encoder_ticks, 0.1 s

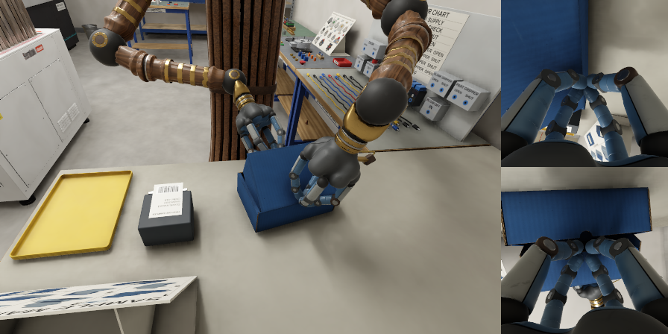R joints 50 51 -122 117 -16 -56 37, 639 31 109, 77 39 -50, 8 72 68, 12, tips 0 -16 179, 16 0 179, 0 16 179, -16 0 179. L joints 25 70 -91 61 90 -72 -87, 810 78 105, -7 -29 -95, 51 81 -29, 6, tips 0 16 176, 10 4 174, 4 -9 175, -6 3 174. Torso joints 501. Base. Camera 1204 -123 549, -76 12 -64, 10 99 6
2621,2628,658,3377,1868,1405,2468,12,0,-16,179,16,0,179,0,16,179,-16,0,179,2328,2848,1008,2739,3069,1227,1053,6,0,16,176,10,4,174,4,-9,175,-6,3,174,501,0,0,2048

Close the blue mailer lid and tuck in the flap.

2620,2629,659,3376,1870,1406,2468,13,0,-16,179,16,0,179,0,16,178,-17,0,179,2363,2861,993,2822,3067,1224,1107,12,0,21,177,16,3,176,6,-13,177,-10,2,176,501,0,0,2048
